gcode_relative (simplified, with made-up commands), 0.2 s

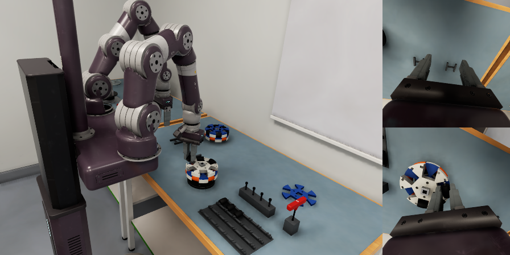R 334 -74 102, -1 -1 -100, -50 86 0, 20. L 356 187 163, 0 0 -100, 1 100 0, 70. Base. Camera -246 -859 669, 54 73 -41, 81 -58 4

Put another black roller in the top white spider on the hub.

T1 G91 G1 X-0.1 Y0.0 Z-4.0 A0.0 B0.0 C0.0 S0.1
